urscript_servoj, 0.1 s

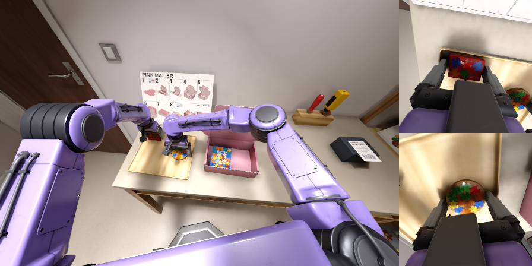R joints 95 7 67 77 -56 -83 110, 511 27 19, 0 0 -100, -33 -94 0, 94. L joints 118 -9 2 70 19 -42 -5, 644 157 24, 20 -7 -98, -32 -95 0, 87. Torso joints 707. Base. Camera 126 -13 618, 63 -11 -77, -17 -99 0
servoj([1.6637, 0.1173, 1.1748, 1.3423, -0.9723, -1.4456, 1.9274]) # right
rq_move(0) # right
servoj([2.0585, -0.1505, 0.0303, 1.2166, 0.3290, -0.7371, -0.0843]) # left
rq_move(20) # left
set_torso([0.707])
set_base([0.000, 0.000, 0.0000])

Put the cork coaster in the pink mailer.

servoj([1.6634, 0.1170, 1.1743, 1.3412, -0.9721, -1.4450, 1.9263]) # right
rq_move(109) # right
servoj([2.0575, -0.1506, 0.0302, 1.2152, 0.3290, -0.7376, -0.0839]) # left
rq_move(128) # left
set_base([0.000, 0.000, -0.0005])
